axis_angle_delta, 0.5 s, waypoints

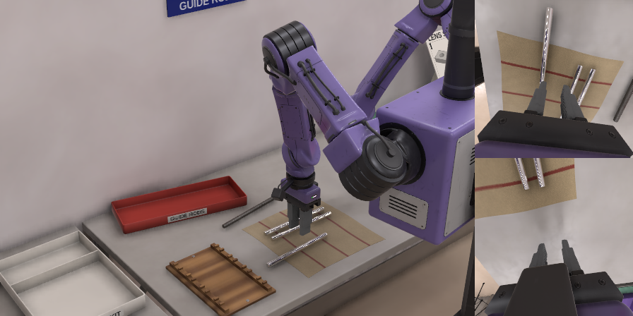R 422 -185 860, 0 0 -100, 99 -14 0, 32. L 382 82 850, 1 -1 -100, 99 -11 1, 30. Base. Camera -582 1209 1815, 64 -61 -46, -70 -72 -2

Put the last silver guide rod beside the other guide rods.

right position: 0.0 0.0 0.0
left position: -2.4 3.3 -1.7; rotation: 0.20 0.25 0.95 1.5
base: 0.0 0.0 0.0
